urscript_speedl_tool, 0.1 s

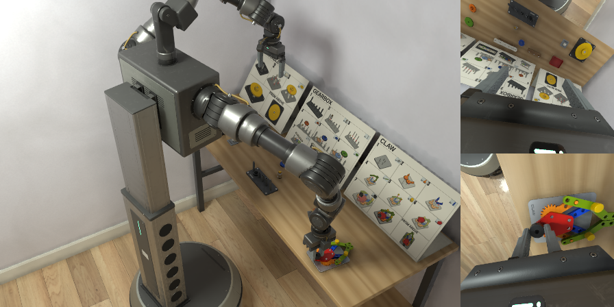R 290 1404 1097, 0 100 0, 87 0 49, 28. L 147 988 1734, 0 100 0, -66 0 75, 110. Base. Camera 1449, -1 64 77, 100 2 0

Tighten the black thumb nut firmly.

speedl(in_tool([0.000, 0.000, 0.020, 0.00, 0.00, 1.13]), a=5) # right
rq_move(255) # right
speedl(in_tool([0.000, 0.000, 0.000, 0.00, 0.00, 0.00]), a=5) # left
rq_move(0) # left
set_base([0.000, 0.000, 0.00])
